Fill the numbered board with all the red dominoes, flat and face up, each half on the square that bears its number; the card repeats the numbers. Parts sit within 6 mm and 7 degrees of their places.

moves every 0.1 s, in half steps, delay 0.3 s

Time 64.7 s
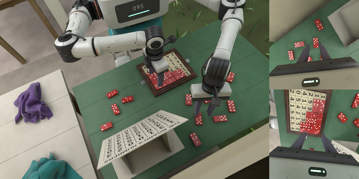C561 R500678358501600500543499410069e427613358 L548684315500598479400500502041e578621399

R385518432e406522520
R389524435e418522523
R397524441
R423522454
R450516471
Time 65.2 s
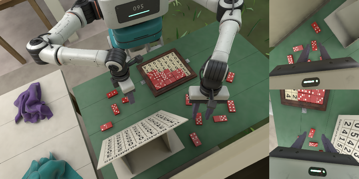C561 R468681339501600500543499410069e398617361 L547685313499597478400500506041e576622398

R477508484
R493504494500502502500
hold
hold
hold
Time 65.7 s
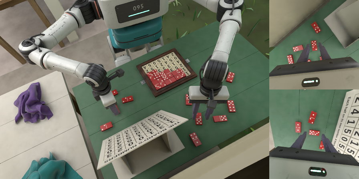C561 R452685330501600500543500410069e385621366 L547685313499597478400500506041e576621398

R500500500
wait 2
L500506500
L500514500500502500500
L502520499
L502522499
L500524500
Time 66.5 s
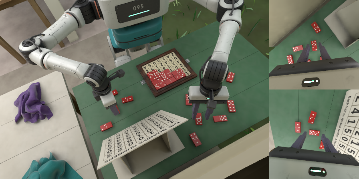C561 R452685330500600500542500409069e386621366 L547686313499597478400500506041e576622398

L500524500
L500518500
L500510500
L500504500
L500502500500500500460
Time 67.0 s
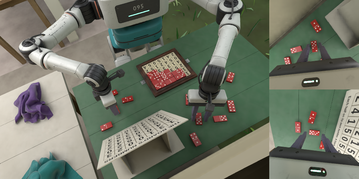C561 R452685330500600500542500409069e386621366 L547692313498597478400500507041e576625398

hold
hold
L500500500
hold
hold
L500498500
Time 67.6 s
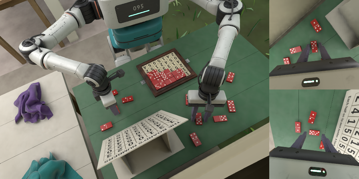C561 R452685330500600500542500409069e386621366 L547693313498597478400500507041e576625398

L500488500
L500472500
L497454505500494500500
L490442516500486500500
L474442539500468500500
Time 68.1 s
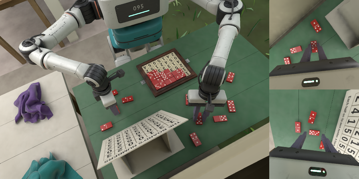C561 R452685330500600500542500409069e386621366 L547691313498597478400500507026e576625398

L455448563500448500500
L443466580502432500500
L435484593502422500500
L429496600502416500500
L426500605502412500500
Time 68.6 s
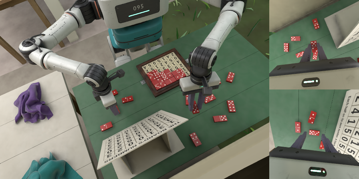C561 R452685331500600500542500409069e386621366 L540677324505597477403500476026e578616401

L423504609502408500500
L423506609502408500500e450470487
L423510609501410502500
L423518609501410502500
L426524605504412501500
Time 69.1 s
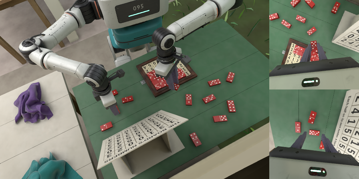C561 R452685330500600500542500409069e386621366 L520676352520597488451499413026e572608400

L432526598502416500500
L446522577501434502500
L462518552501456502500
L479512528501476502500
L491506510500490500500
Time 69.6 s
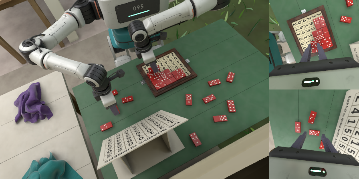C561 R452685330500600500542500409069e386621366 L501681379523597506529499404026e558603397

hold
hold
hold
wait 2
R500506500 L500510498
R502514500500498500500 L500518498
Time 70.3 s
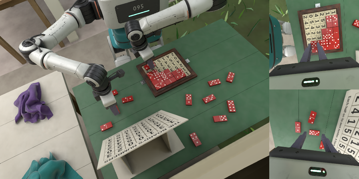C561 R452685330500600500542500409069e386621366 L498683384521597510544500410026e555603396

R502522500 L500518498
R502524500 L500516498
R500524500 L500514498
R500522500 L499510498
R500518500 L497506495
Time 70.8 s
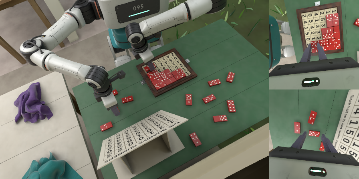C561 R453689331500600500543500410069e386622365 L498687384521597509544500410026e555605395

R500512500
L499502496
R500502500500500500460 L500502498500500500514
R500502498500500500460 L500502500500500500507
R500500498500500500460 L500500500
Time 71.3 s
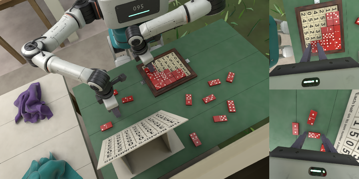C561 R453693331500600500543500410069e386624365 L497689383521597510544500410026e555606395

R500500500500500500460
R500500500500500500490
R500500500500500500490
R500498500500500500490 L500498500
R500490500 L500492500
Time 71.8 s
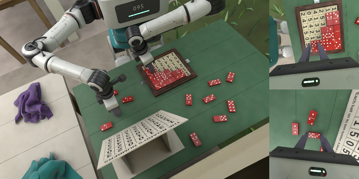C561 R453694330500600500543500410054e386625365 L497689383521597509544500410033e555606395

R500480500 L500482500
R500468500 L507470496500496502500e508480510
R500456500 L517464490500490502536
R507450506500504500500 L542464471499472504500
R516450512500510500500 L569468454497452505500
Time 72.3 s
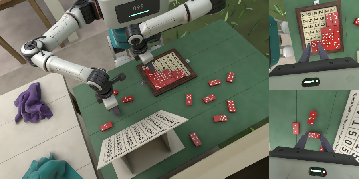C561 R453691330500600500543500410054e386624365 L498686383520597510544500410033e555606395

R542458529501524502500e527470492 L596478438494436507500
R567466546501540502500e545466486 L611490427492426506500
R591480564500552500500e560470482 L617498420490422506500
R605492576500562498500 L617504420488422505500
R610498579500566498500 L619510421487422503500
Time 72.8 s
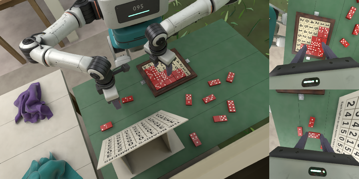C561 R459678335500600500530500405054e389618365 L515678371511599513576500435069e569602401

R612500580500568498500 L619520421488422499500
R612502580500568498500 L612524425488424497500
R612504580500568498500e611474501 L602524431488430497500
R612510580500568498500e613476510 L577520447490448498500
R612518580500568498500e615484519 L551516463493466496500
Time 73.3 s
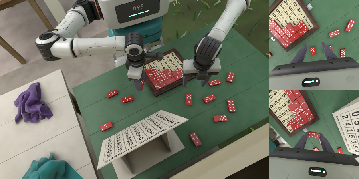C561 R488677356499600500471499404054e410611360 L547681349500600506600500505069e585607409

R607524576500566498500e613492526 L523510481497484497500
R598524568500560498500 L506506493
R574520552500546498500
R549516533500530498500
R525510515499516498500
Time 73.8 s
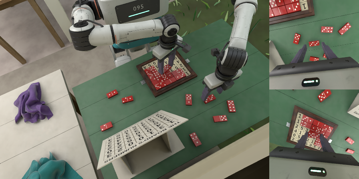C561 R518681377499600500420499439054e442605363 L563685339499600501591500540069e587611409

hold
R500500500
hold
hold
hold
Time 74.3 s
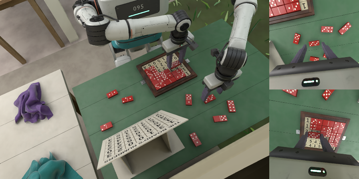C561 R527684383500600499410499456054e455606368 L563685339500600500592500540069e587611409

hold
R500508498 L500506500
R500516498 L500514498500498500500
R500520500 L502522499
R500518500 L502524500
R500514498 L500524500
R499510498 L500522500
R499506496 L500516500
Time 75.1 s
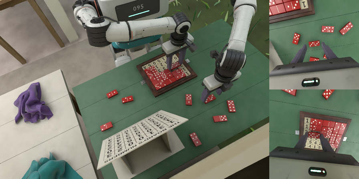C561 R527687383500600500410499456054e455607367 L563688338500600500591500541069e587612409

R497502495 L500510500
R499502496 L500506500
R500502498500500500514 L500504500500500500460
R500502500500500500507 L500502500500500500460
L500500500498500500460
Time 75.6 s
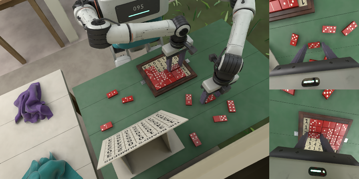C561 R527689382500600500410500456054e455608367 L563693338500600500591500541069e588615408

hold
L500498500500500500460
L500500498500500500490
R500498500 L500498498500500500490
R500490500 L500492500500500500490
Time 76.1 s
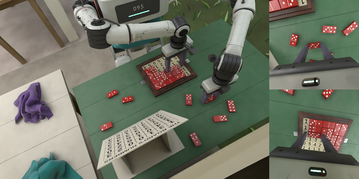C561 R527690382500600500410500456064e455609367 L563694338500600500591500541054e588615409

R500482500 L498482500
R495472497 L500468500e495478503
R484464490500502500508 L500458502
R461460476502504500500 L495452505
R437466457502506500500 L487454511
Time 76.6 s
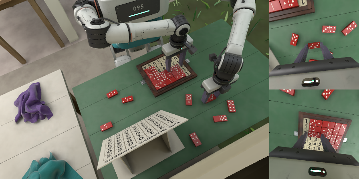C561 R527688382500600500410500456061e455608367 L563692338500600500591500541054e588614409

R414478441500508500500 L466458529
R399490433500510500500 L445466548
R392498429500512500500 L426480566502498500500
R390504429500512502500 L415494576
R392510429500512502500 L408500580502498500500
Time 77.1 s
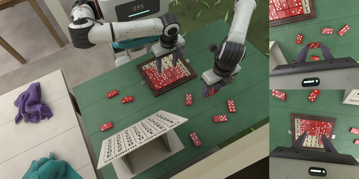C561 R514679373500600500408500460069e439603363 L559680341500600499591500541054e587607411

R394518430500512502500 L407502582
R395522432501510502500e409518510 L405510581501498502500e484474500
R405522437500508502500e420516515 L407518582
R429518453500508502500 L410522578502498500500
R454516470 L418524572
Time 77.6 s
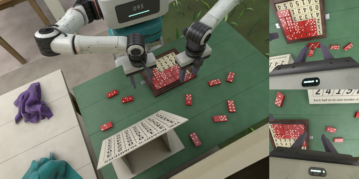C561 R484681354501600500404501471069e409607361 L537677362501600499591500542054e588600416

R477510484 L437520554
R493504494 L458514535
L479508517
hold
L500502500
